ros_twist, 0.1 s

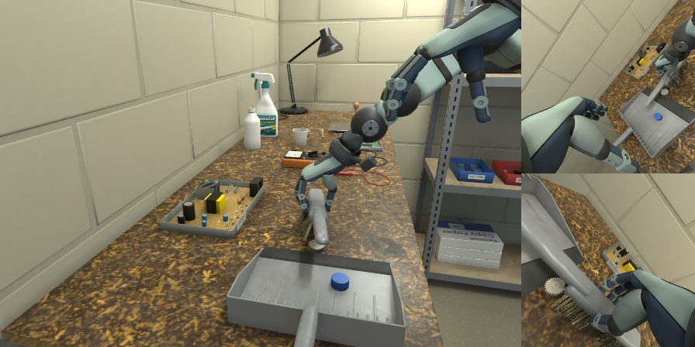R 634 30 62, 0 2 -100, 100 7 0, 30, tips 11 13 104, 25 54 105, 4 57 105, -11 58 103. L 469 262 312, 1 0 -100, -100 0 -1, 81, tips 13 10 103, 18 -89 104, 3 -89 105, -11 -90 102. Camera 555 720 394, 26 -90 -35, -96 -27 -2

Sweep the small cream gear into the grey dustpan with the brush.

right_twist: {linear: {x: 0.007, y: -0.001, z: -0.005}, angular: {x: 0.00, y: 0.00, z: 0.00}}
right_gripper: {position: 0.015}
right_thumb: {thumb_x: 0.000, thumb_y: 0.000, thumb_z: 0.000}
right_index: {index_x: 0.000, index_y: 0.000, index_z: 0.000}
right_middle: {middle_x: 0.000, middle_y: 0.000, middle_z: 0.000}
right_ring: {ring_x: 0.000, ring_y: 0.000, ring_z: 0.000}
left_twist: {linear: {x: 0.000, y: 0.000, z: 0.000}, angular: {x: 0.00, y: 0.00, z: 0.00}}
left_gripper: {position: 0.081}
left_thumb: {thumb_x: 0.000, thumb_y: 0.000, thumb_z: 0.000}
left_index: {index_x: 0.000, index_y: 0.000, index_z: 0.000}
left_middle: {middle_x: 0.000, middle_y: 0.000, middle_z: 0.000}
left_ring: {ring_x: 0.000, ring_y: 0.000, ring_z: 0.000}
